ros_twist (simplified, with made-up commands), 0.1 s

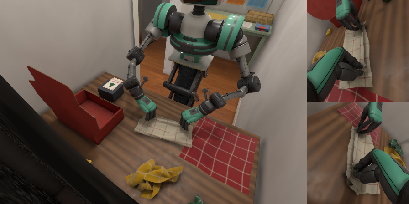R 528 -13 32, 1 3 -100, 5 100 3, 0, tips 14 42 124, 22 53 126, 4 49 124, -13 47 122, -28 49 109. L 479 181 32, 2 -2 -100, -57 82 -3, 0, tips 14 -39 125, 22 -51 126, 4 -50 126, -12 -47 122, -28 -49 109. Base. Camera 1014 267 694, -63 -34 -70, -51 86 4

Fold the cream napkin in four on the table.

right_twist: {linear: {x: -0.009, y: -0.006, z: -0.029}, angular: {x: -0.05, y: 0.00, z: -0.03}}
right_gripper: {position: 0.000}
right_thumb: {thumb_x: 0.000, thumb_y: 0.000, thumb_z: 0.000}
right_index: {index_x: 0.000, index_y: 0.000, index_z: 0.000}
right_middle: {middle_x: 0.000, middle_y: 0.000, middle_z: 0.000}
right_ring: {ring_x: 0.000, ring_y: 0.000, ring_z: 0.000}
right_little: {little_x: 0.000, little_y: 0.000, little_z: 0.000}
left_twist: {linear: {x: -0.007, y: -0.002, z: -0.027}, angular: {x: 0.00, y: 0.00, z: 0.00}}
left_gripper: {position: 0.000}
left_thumb: {thumb_x: 0.000, thumb_y: 0.000, thumb_z: 0.000}
left_index: {index_x: 0.000, index_y: 0.000, index_z: 0.000}
left_middle: {middle_x: 0.000, middle_y: 0.000, middle_z: 0.000}
left_ring: {ring_x: 0.000, ring_y: 0.000, ring_z: 0.000}
left_little: {little_x: 0.000, little_y: 0.000, little_z: 0.000}
cmd_vel: {linear: {x: 0.000, y: 0.000}, angular: {z: 0.00}}
